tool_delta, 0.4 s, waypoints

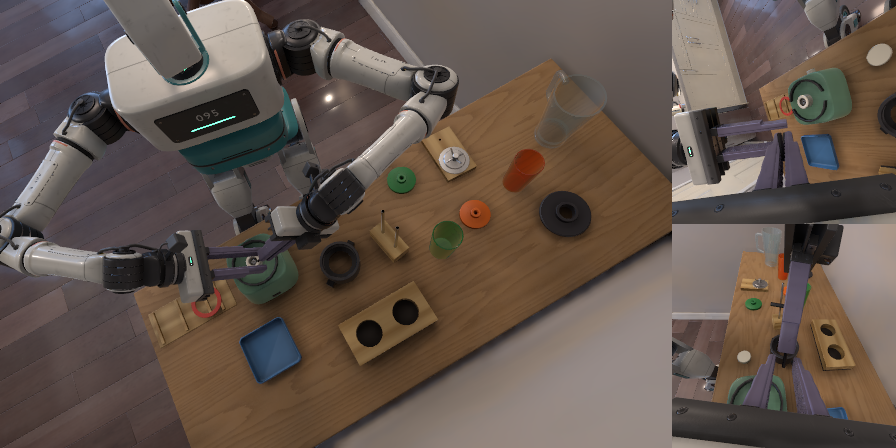R -260 817 191, 68 71 21, 31 0 -95, 28. L -234 795 199, -68 71 -21, 67 71 22, 4. Base. Camera 1067, -11 95 31, 99 11 0

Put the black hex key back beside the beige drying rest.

R500500500500500500472 L500501499500500500522 B500500500
